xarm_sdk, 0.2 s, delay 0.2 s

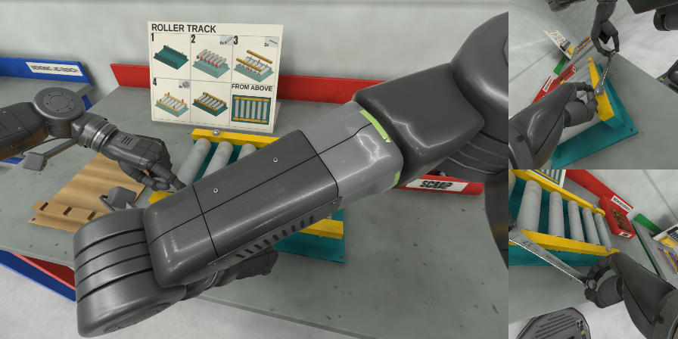R 312 83 78, 1 0 -100, 81 -58 1, 19, tips 15 31 124, 24 64 126, 6 65 125, -10 43 56, -22 42 51. L 443 286 68, 0 -27 -96, 0 96 -27, 0, tips 32 -78 95, 29 -109 121, 5 -40 64, -10 -38 59, -22 -37 55. Base. Camera 166 20 450, 68 16 -71, 20 -98 -3
right.set_servo_cartesian([312.5, 83.3, 77.9, 179.5, -0.1, 54.5])
right.set_gripper_position(166)
right.move_thumb(15.3, 30.8, 123.8)
right.move_index(24.0, 64.1, 125.5)
right.move_middle(6.4, 65.0, 125.4)
right.move_ring(-9.7, 42.8, 55.8)
right.move_little(-21.9, 41.5, 50.6)
left.set_servo_cartesian([442.7, 285.8, 68.1, -164.3, 0.0, -179.8])
left.set_gripper_position(0)
left.move_thumb(32.4, -78.2, 94.7)
left.move_index(28.9, -109.3, 121.2)
left.move_middle(5.4, -40.3, 63.9)
left.move_ring(-9.9, -37.8, 58.9)
left.move_little(-21.9, -37.2, 54.7)
base.move(0.0, 0.0, 0.0)

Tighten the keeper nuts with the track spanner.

right.set_servo_cartesian([316.9, 81.2, 78.0, 179.5, 0.0, 56.0])
right.set_gripper_position(18)
right.move_thumb(20.8, 65.7, 107.4)
right.move_index(21.0, 43.4, 117.6)
right.move_middle(5.4, 44.9, 115.4)
right.move_ring(-9.8, 43.0, 55.8)
right.move_little(-21.9, 41.5, 51.6)
left.set_servo_cartesian([443.0, 287.3, 65.1, -165.0, 0.1, -179.7])
left.move_thumb(32.3, -78.0, 94.3)
left.move_index(26.9, -102.1, 124.0)
left.move_middle(5.4, -40.3, 64.0)
left.move_ring(-9.7, -37.2, 58.4)
left.move_little(-21.5, -37.3, 55.0)
base.move(0.2, 0.0, 0.0)
